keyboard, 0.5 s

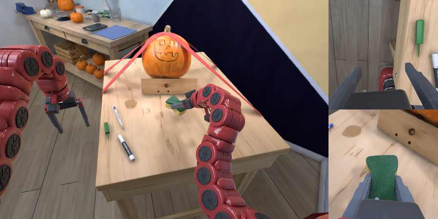R 61 512 617, -48 65 59, 78 1 62, 39. L -327 473 444, 0 100 0, 93 0 36, 80. Camera 1486, 0 66 75, 100 0 0

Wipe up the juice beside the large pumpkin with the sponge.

R> a112 w38 e7 x2
